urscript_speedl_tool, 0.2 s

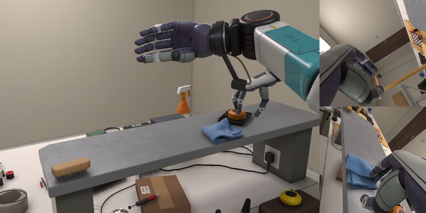R 279 329 997, -16 99 -2, -98 -16 8, 42, tips 15 19 122, 21 76 123, 4 76 123, -13 77 119, -27 79 107. L -30 97 647, -95 15 -28, 28 0 -96, 30, tips 15 -25 122, 21 -70 123, 4 -70 123, -12 -71 120, -28 -72 108. Camera 409, 0 30 96, 100 1 0

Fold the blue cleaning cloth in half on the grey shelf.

speedl(in_tool([0.020, 0.016, 0.002, 0.02, -0.11, 0.66]), a=5) # right
rq_move(138) # right
set_thumb([0.000, 0.000, 0.000]) # right
set_index([0.000, 0.000, 0.000]) # right
set_middle([0.000, 0.000, 0.000]) # right
set_ring([0.000, 0.000, 0.000]) # right
set_little([0.000, 0.000, 0.000]) # right
speedl(in_tool([0.000, 0.000, 0.000, 0.00, 0.00, 0.00]), a=5) # left
rq_move(172) # left
set_thumb([0.000, 0.000, 0.000]) # left
set_index([0.000, 0.000, 0.000]) # left
set_middle([0.000, 0.000, 0.000]) # left
set_ring([0.000, 0.000, 0.000]) # left
set_little([0.000, 0.000, 0.000]) # left
